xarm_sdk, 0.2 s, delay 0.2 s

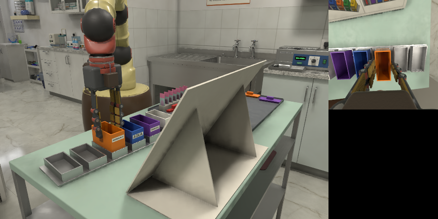R 306 -624 949, 1 0 -100, -44 -90 0, 45. Base. Camera 654 -1190 1226, -28 90 -32, 95 30 0
arm.set_servo_cartesian([306.5, -624.5, 949.2, -179.7, -0.5, -26.3])
arm.set_gripper_position(290)
base.move(0.0, 0.0, 0.0)

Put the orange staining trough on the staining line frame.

arm.set_servo_cartesian([307.0, -624.8, 934.6, -179.7, -0.4, -26.3])
arm.set_gripper_position(239)
